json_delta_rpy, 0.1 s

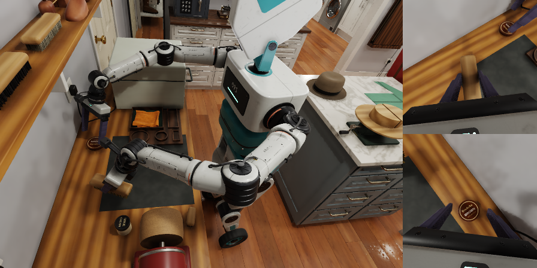R 704 -160 75, 28 20 -94, 58 -81 0, 106. L 636 132 108, 40 -26 -88, -55 -83 -1, 49. Base. Camera 529 623 830, -29 -65 -71, -95 30 11

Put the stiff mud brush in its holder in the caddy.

{"left": {"position": {"x": -17.8, "y": -22.2, "z": -0.5}, "rotation": {"roll": -0.3, "pitch": 0.3, "yaw": -3.6}, "grip": 0.31}}
